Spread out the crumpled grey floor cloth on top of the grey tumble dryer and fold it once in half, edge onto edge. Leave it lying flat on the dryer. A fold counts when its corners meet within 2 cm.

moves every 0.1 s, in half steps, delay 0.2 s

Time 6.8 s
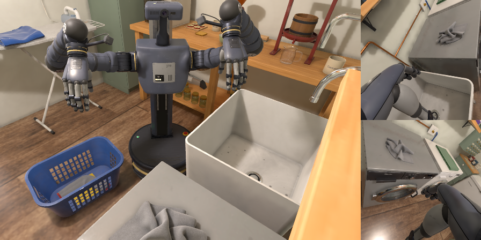C539 R426606405500600500513500401096t515488623i521606624m504606625r487607622l472604602e372604472 L544589417500600500486500599096t515512623i521394624m504394625r487393622l472396602e587585491

hold
Rt507504501i500503499m500501500
Rt537527501i501509496m500509499r500504499
Rt558557487i503525486m500522495r499513495l497504497
Rt552583467i505531479m500539482r497528485l494509493
Rt513589453i505531475m500536479r495531480l490516486
Rt487564463i503517483l491516485
Ri501506493m501510491r498511489l493513486
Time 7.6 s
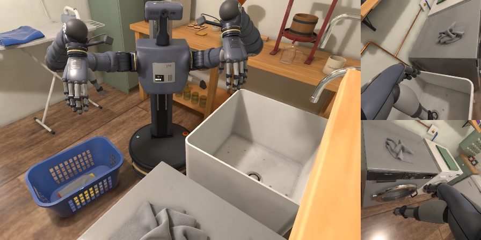C539 R426606405500600500513500401067t579553604i525633609m504637616r486627613l469608600e372604472 L544589417500600500486500599096t515512623i521394624m504394625r487393622l472396602e587585491

Rt487511495r499505495l497506493
Rt492505498i500500499r500503497l498504495
Ri500501499l499502497 Lm500502500
Rt496502499i500501499 Li498500500m500519499r500511501l500502501
Rl499502497 Li496500500m500544485r500542494l502524507
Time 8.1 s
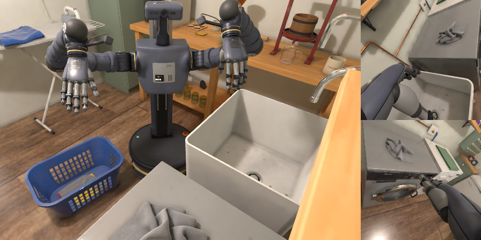C539 R426606405500600500513500401029t558602575i526640601m505653602r482645598l461621588e372604472 L544589417500600500486500599096t515512623i521394624m504394625r487393622l472396602e587585491

Ri500502498 Li495500500m502556462r502564467l506554496
Ri500503496l500502497 Lm502543456r503553448l507562468
Rl500502497 Li498500500m502519467r502525453l504539454
Ri500501499 Lr501504475l502513464
Ri500500499 Lm500501493
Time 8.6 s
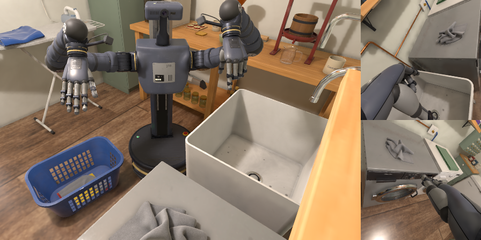C539 R426606405500600500513500401029t555604575i526642599m505653602r482645598l461621588e372604472 L544589417500600500486500599072t515512623i516396624m506455586r490460582l478458588e587585491

Lm500500496r500500497
R511504492498500500500i501501498 Ll501500498
R528510478496500499500
R546520460494500499500 Ll500500498
R563526447492500499500 Ll500500498
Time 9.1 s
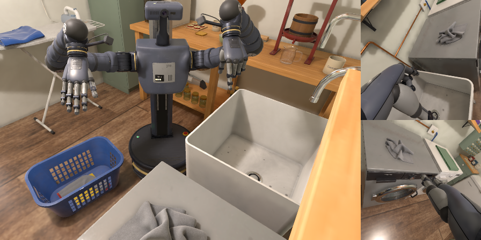C539 R427607404500600499513499401029t555604575i527642598m505653602r482645598l461621588e374604471 L544589417500600500486500599072t515512623i516395624m506456575r490460567l479461562e587585491

R570528440492500499500
R572528438490500499500
R572530438490500499500 Ll500500499
R572530438490500499500e556504466
R574530438488500498500e557504468
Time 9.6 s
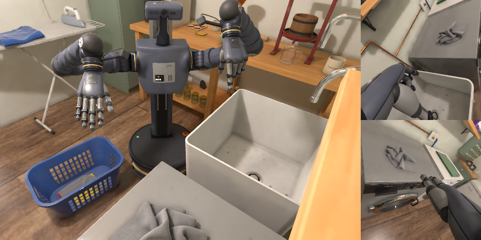C539 R444614388501600492513492401030t555604575i527643597m505653602r482645598l461621588e387606460 L544589417500600500486500599072t515512623i516395624m506456575r490460566l479461560e587585491

R574528438488500498500e561506471
R572528438488500498500
R572530438490500499500
R572530438490500499500
R574530438488500498500
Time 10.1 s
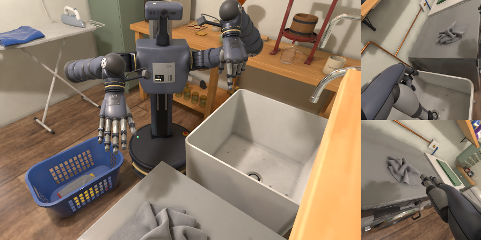C539 R464622371502599484513483402030t555604575i527643597m505653602r482645598l461621588e404608452 L544589417500600500486500599072t515512623i516395624m506456575r490460566l478461560e587585491

R574528438488500498500
R572528438488500498500
R570528440488500498500
R567526441490500499500
R556522450490500499500
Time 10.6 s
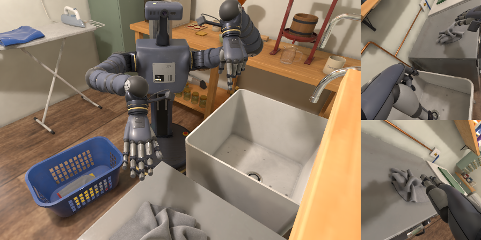C539 R483630354503597475513475404030t555604575i527643597m505653602r482645598l461621588e429612447 L544589417500600500486500599072t515512623i516395624m506456575r490460566l478461560e587585491

R540512465
R524506477494502499500
R512504488e573494525
Re536496514
hold
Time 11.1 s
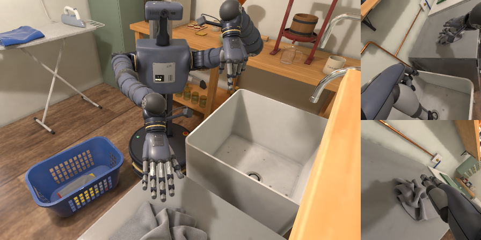C539 R495635343504595470513470405030t555604575i527643597m505653602r482645598l461621588e456612452 L544589417500600500486500599072t515512623i516395624m506456575r490460566l478461560e587585491

hold
hold
hold
R505522495498498500500e481516491 Lt500495501i500505501
R510548489494496499500e470532481 Lt500488501i500511501
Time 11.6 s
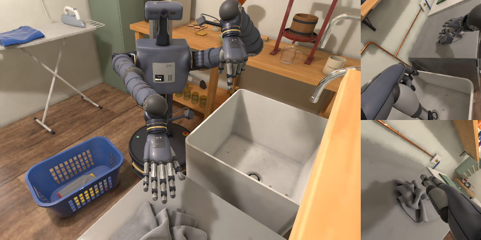C539 R495635343504595470512469406030t555604575i527643597m505653602r482645598l461621588e457612453 L544589417500600500486500599072t515512623i516395624m506456575r490460566l478461560e587585491

R512572486494496499500 Li500512501
R514582486494496499500 Lt500487500i500514500
R511574492 Lt500487500i500513500
R505560497498498500500 Lt499486500i499513500
R500548498 Lt500486500i500512500
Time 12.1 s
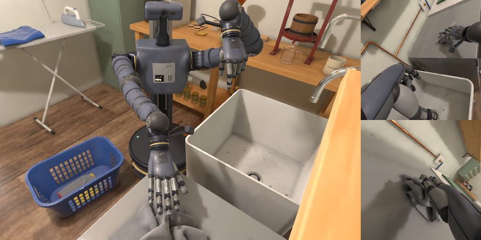C539 R498652340505594465515465408030t555604575i527643597m505653602r482645598l461621588e454622450 L544590417500600500486500599046t515495624i516413625m506456575r490460566l478461560e587585491

R500542500 L498500500t500491500m500500499r500500499
R497532510500494500500 L499506492498498502500t500499500i500502500r500499500
R489520519498486500500 L501514482497496504500t500498500i500501500
R480512527500478498500 L498524471495494507500t500494499i500509499r500500499
R479506535502472498500 L497530465493494509500t502480496i502521495m500500497r500500497l501499498
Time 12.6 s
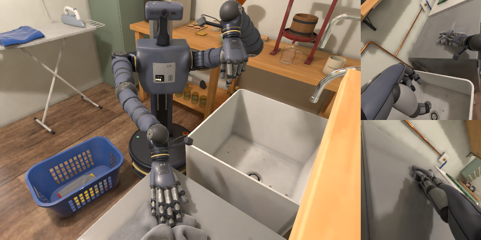C539 R497662341507593464520464409030t555604575i527643597m505653602r482645597l461621588e443628447 L544591415499600499485501599029t515484624i515424625m506456574r490460566l478461560e587586490

R480500541502470500500 L499532464493494509500t500496500i500504500m500501500r500501500l501500500
R480500541502470500500 L502530462493492509500t500505501i499492501m500500501r500500501
R478500541502470500500m499499500 L500530462493492509500l500500501
R476500539502470498500 L498532461493492509500i499493501
R478500539502470498500m499499501r500499501 L499532464493492507500
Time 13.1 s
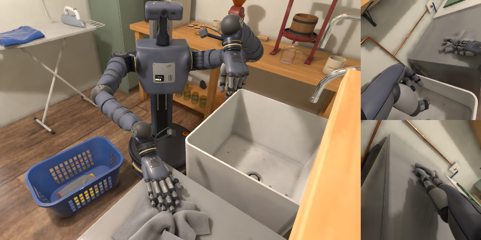C539 R492663352516593468543464417030t555604575i527643597m505654602r482645597l461621588e419631446 L544599405490599492478505597023t515480624i515427625m506456574r490460566l479461559e588592487

R478500537500470500500m500500501 L499530464493494505500
R477500533500470500500 L498532461495496505500e496512489
R475500531502470500500 L498532461
R475502529502470500500 L498530461
R475500529502470500500 L500532462
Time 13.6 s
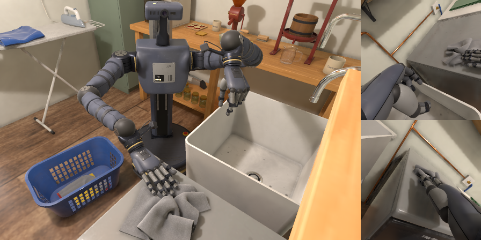C539 R486663362524593473564464433030t555604575i527643597m504654602r482645597l461621588e406634449 L543607394486598487473508596026t515482624i515425625m506456574r490460566l479461559e587596484

R474500526502470500500 L498532461
R474500526502470500500 L498530461
R474502526502470500500e485510508 L498530461
R476502527500470500500e487508506 L497530463
R481500521500476500500m501499501r501499501 L499524469
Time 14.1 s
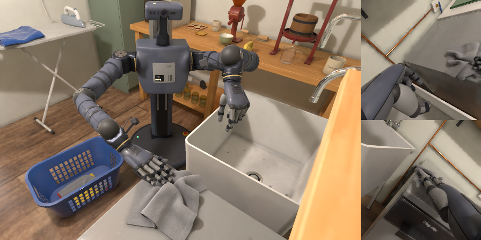C539 R480663369531593482581464453030t555604575i527643597m504654602r482645597l461621588e400638452 L542616384486598488473508596026t515482624i515425625m506456574r490460566l479461559e582600478

R483502516502482500500 L500518476
R491500509502490500500 L500510488
Rm500499501
hold
hold
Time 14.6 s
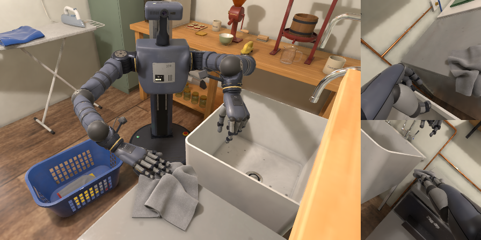C539 R476663373533593486586464464030t555604575i527643597m505653602r482645598l461621588e398640452 L542620379486598487473508596026t515482624i515425625m506456574r490460566l479461559e579602475

R500478500
R500452500
R500426500500504500500 L500498500
R496416499502508500500m500500499r500501499
R489428494507518497500m500501499e487456504
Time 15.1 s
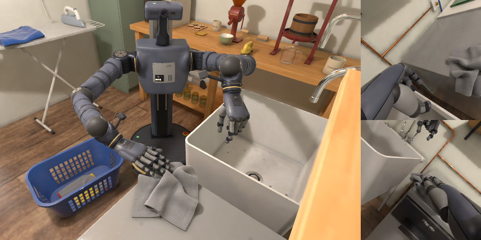C539 R476654373533593486586464463029t555604575i527643597m505653603r483644598l461621588e399635452 L542620379486598487473509596026t515482624i515425625m506456574r490460566l479461559e579602475

R483452491509528495500
R481472491511534496500
R483480491511534496500
R483480491509534495500
R483480491509534495500
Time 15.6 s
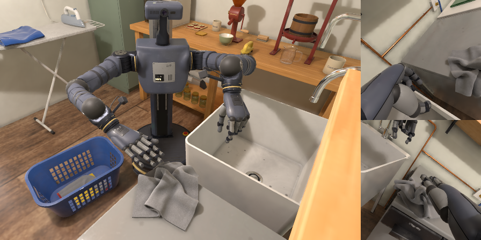C539 R472641371533593486573465441030t555604575i527643597m505654602r483645597l461621588e394627453 L542620379486598487473509596026t515482624i515425625m506456574r490460566l479461559e579602475

R483482491511534496500
R481482489510532498500
R481480489510532498500
R483482491511534496500
R483482493509534495500e495472505
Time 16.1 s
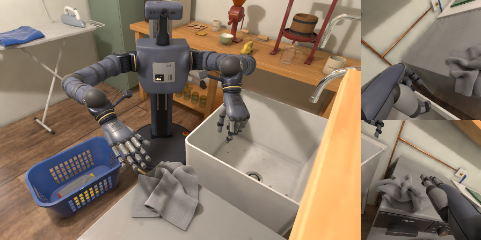C539 R467636368531594484549470418030t555604575i527643597m505654602r483645597l461621588e391621455 L542620379486598487473509596026t515482624i515425625m506456574r490460566l479461559e579602475

R483482491509534495500
R483480491511534496500
R483482491511534496500
R483482491510532498500
R483482491510532498500
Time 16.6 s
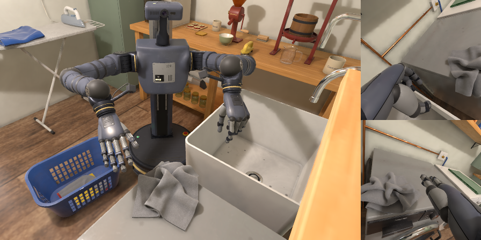C539 R463631366531594483519477405030t555604575i527643597m505654602r483645597l461621588e391615455 L542620379486598487473509596026t515482624i515425625m506456574r490460566l479461559e579602475

R483482489509532497500
R485484492509530497500
R489486494507524497500
R491490495504516499500
R494494497502508498500
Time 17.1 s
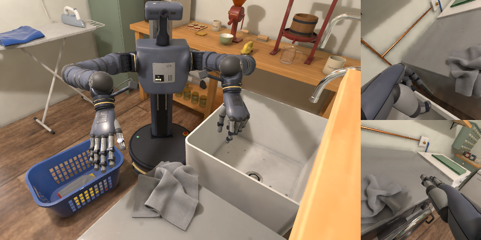C539 R458627364529594483491485402030t555604575i527643597m505654602r483645597l461621588e395610455 L542620379486598487473509596026t515482624i515425625m506456574r490460566l479461559e579602475

hold
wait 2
Rt504498501i499499502m500499502
Rt519481511i496491510m499478517r500491508l499501499
Rt522453530i492480518m499431522r502452523l502481513
Rt500424544i490472521m501399491r505409505l511440512
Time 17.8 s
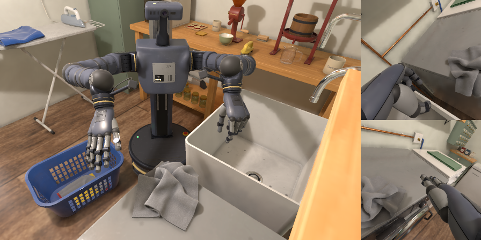C539 R458626363529594483487486402031t557603575i527643598m505653603r483645597l461621588e396609454 L542620379486598487473509596026t515482624i515425625m506456574r490460566l479461559e579602475

Rt457409541i492473517m502417459r507408467l517421484
Rt445426523i496480510m505457451r506443447l514441461
Rt457457506l510476460
Rt481479497m500498493l505497483
Rt489492498m500499498r500500496l502500494
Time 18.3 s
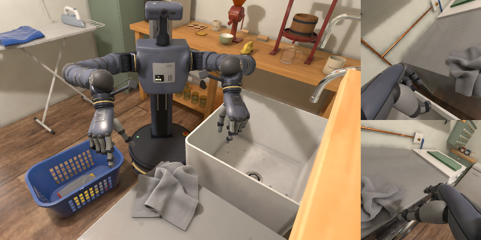C539 R458626363529594483487486402061t532500626i516608623m506545579r490541574l477540572e396609454 L542620379486598487473509596026t515482624i515425625m506456574r490460566l479461559e579602475

Rm500500499l501500497
hold
Rt498500500
hold
hold
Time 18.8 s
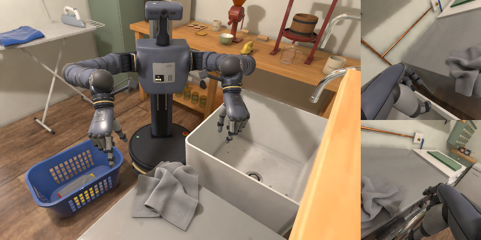C539 R458626363529594483487486402072t515488623i516606624m506544575r490540566l479539560e396609454 L542620379486598487473509596026t515482624i515425625m506456574r490460566l479461559e579602475

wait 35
R518506487496498499500t500504501i499490502
R539510469490496499500t500512501i499482502e530502488
R559516454482494497500t500511501i500483501
R571518446479492495500t500513500i500488500
R578522441477490494500t500512500i500489500
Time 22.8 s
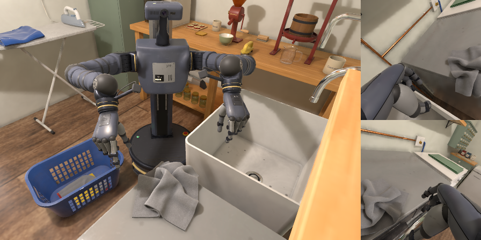C539 R465628357531592477490479403054t515498624i515590626m506544575r490540566l479539560e402610452 L542620379486598487473509596026t515482624i515425625m506456574r490460566l479461559e579602475

R578522439477490494500t500512500i500488500
R578522439477492494500t500513500i500495500
R578522439475492492500t500510500i500495500
R573526442477492492500i501492499m500500499l500500499
R565532447479492495500t500499500i500497500l500501500
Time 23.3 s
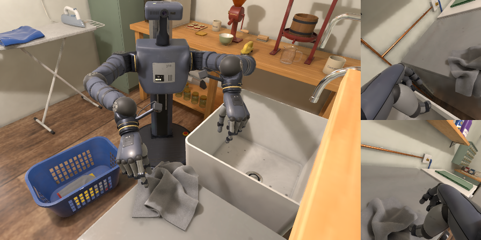C539 R486634340538584462497460408031t515515624i515578625m506544575r490540566l479539560e423618446 L542620379486598487473509596026t515482624i515425625m506456574r490460566l479461559e579602475

R546538462482496497500t500503500i500495500l500501500
R528544476486498498500t501516497i501486497m500500498r500500498l500500498
R512542486490500499500t500502500i500502500m500500501r499500500l500499500
R507542495494500499500m500500501r500500501
R499532506500500500500
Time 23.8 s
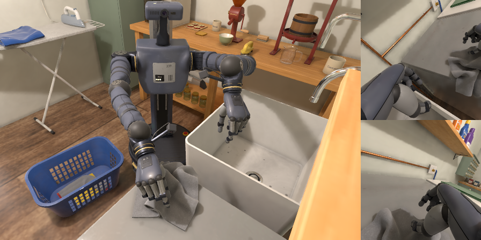C539 R497644331542578453500448415013t516526623i516565624m506544573r490540565l478539558e444626447 L542620379486598487473509596026t515482624i515425625m506456574r490460566l479461559e579602475

R493524517506500499500
R486512526512502500500e439494491
R485508534518500501500e442488495
R482506538520500501500t498496500e444486498
R482498536520500501500t498495500
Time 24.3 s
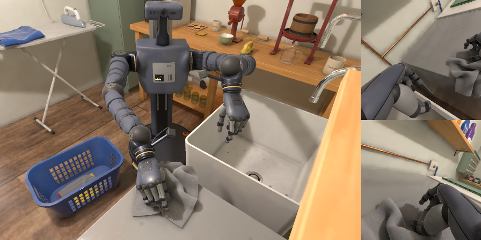C539 R495649336542581458499454411023t516522624i515575625m506544574r490540566l478539559e432627446 L542620379486598487473509596026t515482624i515425625m506456574r490460566l479461559e579602475

R485468520520500501500
R485436504518502499500t498494501
R474442500516514498500t500498500
R456470499516526498500t500501500
R444490498517532496500
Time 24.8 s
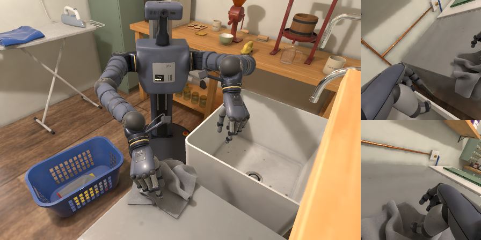C539 R490640341541586471495470405028t514516624i515575625m506544574r490540566l478539559e429619446 L542620379486598487473509596026t515482624i515425625m506456574r490460566l479461559e579602475

R442498497515534496500
R444498498514534498500
R445498500514534498500
R447500500514532498500
R448502498514532498500
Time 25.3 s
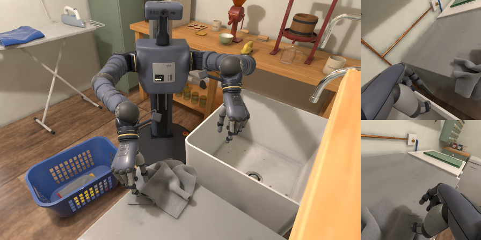C539 R475639341535589472464485408027t515518624i515575625m506544574r490540566l478539559e426615447 L542620379486598487473509596026t515482624i515425625m506456574r490460566l479461559e579602475

R460500498510524498500
R474498500506516499500
R486500500504510501500
hold
hold
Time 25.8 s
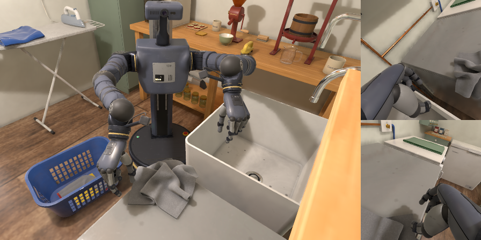C539 R465639341531591473447493416027t515518624i515575625m506544574r490540566l478539559e428614447 L542620379486598487473509596026t515482624i515425625m506456574r490460566l479461559e579602475

hold
R505514505499494494500e474504500
R509530509500492490500
R507542507500492490500
R512542504500494490500
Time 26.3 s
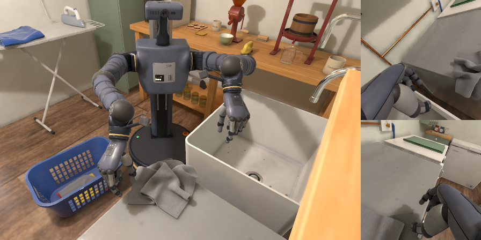C539 R466643342535590473449494414027t515518624i515575625m506544574r490540566l478539559e424615447 L542620379486598487473509596026t515482624i515425625m506456574r490460566l479461559e579602475

R514534500
R513524496
R511518496
R507516497
R502510498
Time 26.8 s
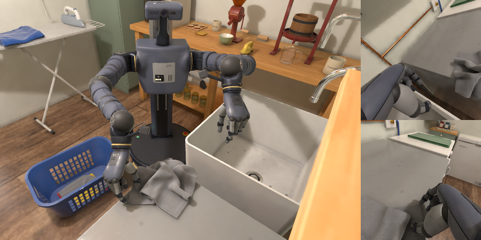C539 R470651341539588474451496413027t515518624i515575625m506544574r490540566l478539559e424620446 L542620379486598487473509596026t515482624i515425625m506456574r490460566l479461559e579602475

hold
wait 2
Rt500504500i500496500
hold
Ri500496500
Rt499504500i500496500
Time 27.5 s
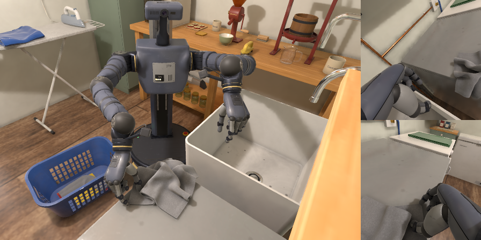C539 R470652341540588474451497413023t516520624i515573625m506544574r490540566l478539559e424620446 L542620379486598487473509596026t515482624i515425625m506456574r490460566l479461559e579602475

Ri500496500
Rt499504500i500496500
Rt499504500i500495500
hold
Rt498504500i499495500
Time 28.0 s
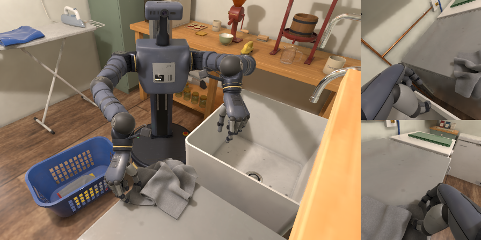C539 R470652341540588474451497413017t517524624i516567625m506544574r490540566l478539559e424620446 L542620379486598487473509596026t515482624i515425625m506456574r490460566l479461559e579602475

Rt498504500i500495500
Rt498504500i500495500
Rt499505500i501494500
Rt498505500i500495500
Rt498505500i500494500
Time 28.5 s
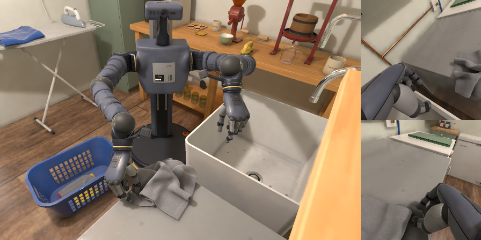C539 R470652341540588474451497413008t517529625i516560626m506544574r490540566l478539559e424620446 L542620379486598487473509596026t515482624i515425625m506456574r490460566l479461559e579602475

Rt498505500i500494500
Rt499505500i501494500
Rt499506500i501494499
Rt498506499i501493498
Rt498508499
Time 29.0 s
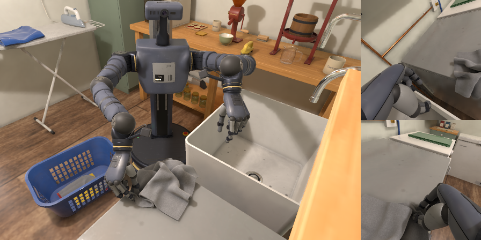C539 R470652341540588474451497413000t517534625i516554626m506544574r490540566l478539559e424620446 L542620379486598487473509596026t515482624i515425625m506456574r490460566l479461559e579602475

Rt499511497i501490497m500500499r500500499
Rt500519493i503483493m500500497r500500497l501501498
Rt501526490i505475489
Rt501525490m500500497r500500497l501501497
Rm500500497r500500497l501500497
Rm500500497
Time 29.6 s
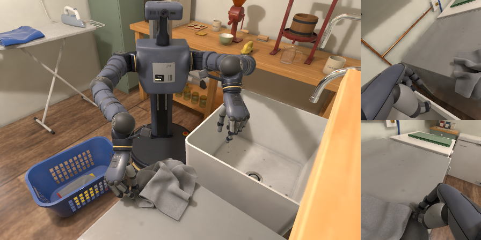C539 R470652341540588474451496413000t517535625i517551626m506544571r490540564l479539557e424620446 L542620379486598487473509596026t515482624i515425625m506456574r490460566l479461559e579602475

Rm500500497r500500497l500500498
Rm500500497r500500497l500500498
R500494500m500500497l500500498 L495502493
R498476500m500500497r500501497l500501498 L484506483
R494464499m500500497l500501498 L472510470496500501500
R488462500 L465512460491500505500
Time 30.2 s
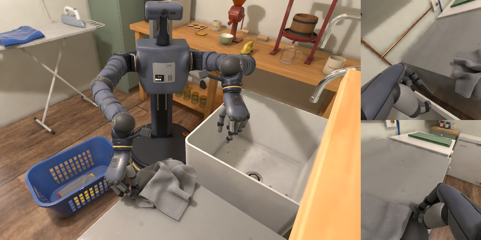C539 R470651341539588474451497413000t517535625i517551625m506544566r491540559l479540553e425619446 L541620378486598487473509596026t515482624i515425625m506456574r490460566l479461559e577602474

R484470502m500501498r499501499l500501499 L465516452485502508500
R480476501r499501499l500501499 L464518444480504509500
R478482501 L462522442478504511500
R476484500r500501499 L461522439474504510500e472524482
R476486500 L461522439474504510500
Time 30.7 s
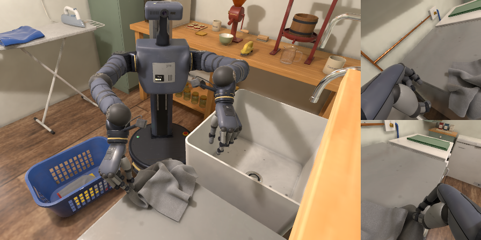C539 R466642341539588474451496413000t517535625i517551625m506545563r490542557l478541551e422616447 L531624365479595477475518595026t515482624i515425625m506456574r490460566l479461559e569608469

R477486503r500501499 L460522441476504511500
R482486501 L465518448478502509500
R484490502e488488502 L476514460483502508500
R490494500 L485508476489502506500
R496496501
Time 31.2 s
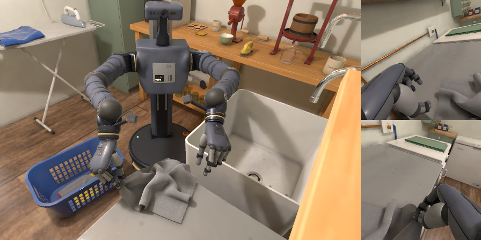C539 R460639341539588474451497413000t517535625i517551625m506545563r490543556l478541551e418614447 L521630349470586459475535591026t515482624i515425625m506456574r490460566l479461559e559615464

hold
L502500500498498500500
L500500500
hold
hold
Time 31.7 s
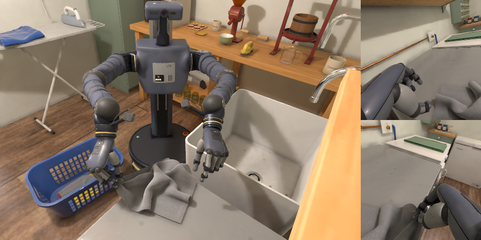C539 R459638342539588474451496413000t517535625i517551625m506545563r490543556l478541551e418614447 L520630347469584456475538589026t515482624i515425625m506456574r490460566l479461559e558615464

hold
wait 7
L481506491495504495500
L460512482487506490500
L442522471480506485500
L432526466474508482500
